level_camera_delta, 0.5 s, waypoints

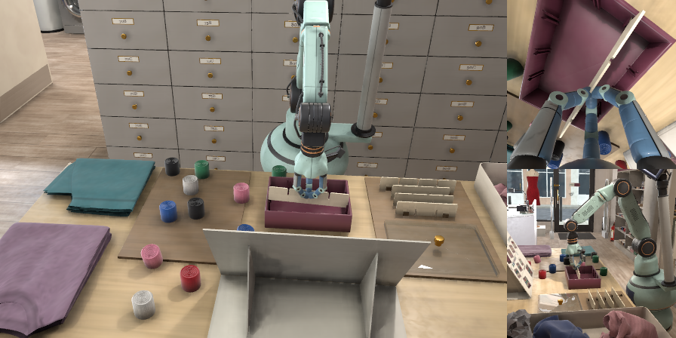R 148 737 1071, 1 99 13, -10 14 -99, 0, tips 0 -5 145, 5 3 144, -4 2 145. Base. Camera 822, 0 52 85, 100 1 0

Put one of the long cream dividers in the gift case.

R499511500500500500535t500525482i472484474m530483471 B500500500
